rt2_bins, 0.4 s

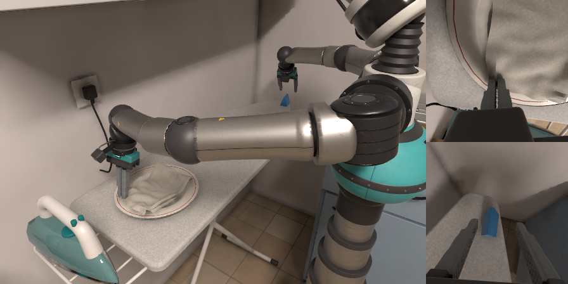R 454 -632 970, 9 -56 -82, -99 -17 1, 60. L 560 288 912, 6 18 -98, -97 -21 -10, 2. Camera -26 641 1435, 52 -70 -50, -81 -58 -3

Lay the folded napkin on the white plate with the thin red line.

0 128 128 128 128 128 128 65 127 128 128 128 131 128 252
